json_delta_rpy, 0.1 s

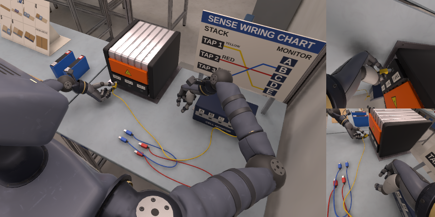R 534 -95 1005, -43 15 -89, 63 76 -17, 13, tips 15 27 124, 15 66 125, 7 43 74, -10 41 66, -21 39 60. L 558 278 911, 78 -63 -3, 7 4 100, 3, tips 15 -33 124, 16 -57 125, 7 -45 62, -10 -42 56, -22 -41 51. Base. Camera 35 -267 1692, 53 27 -80, 46 -89 1

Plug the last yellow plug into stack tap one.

{"left": {"position": {"x": 2.7, "y": -0.4, "z": -0.2}, "grip": 0.00}}
